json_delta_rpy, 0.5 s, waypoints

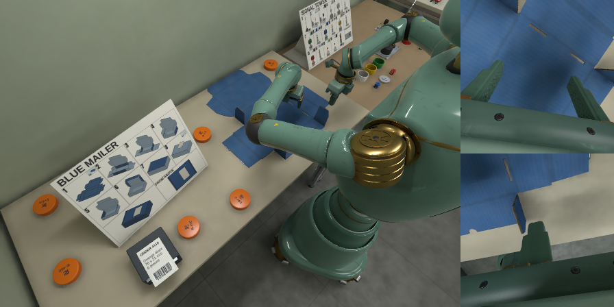R 336 -163 110, 0 0 -100, 0 -100 0, 0. L 477 -58 76, 7 -35 -93, -94 -34 6, 89. Base. Camera 55 664 868, 41 -37 -83, -67 -74 1

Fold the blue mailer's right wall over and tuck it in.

{"right": {"position": {"x": -40.6, "y": 23.2, "z": -38.1}, "rotation": {"roll": 0.0, "pitch": 0.2, "yaw": 0.0}}, "left": {"position": {"x": -15.2, "y": -12.8, "z": -44.9}, "rotation": {"roll": -3.5, "pitch": -5.0, "yaw": -18.1}}}
